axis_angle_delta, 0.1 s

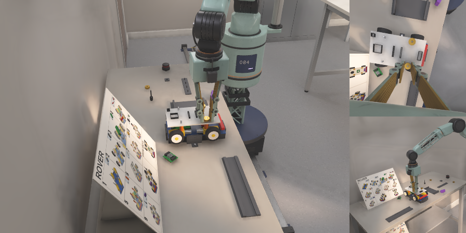R 901 -386 119, 0 0 -100, -5 100 0, 23. Base. Camera 1847 -574 798, -81 6 -58, 9 100 -3

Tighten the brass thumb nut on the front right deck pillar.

position: 0.0 0.0 0.0; rotation: 0.00 0.00 -1.00 12.0; gripper: 1.0
base: 0.0 0.0 0.0
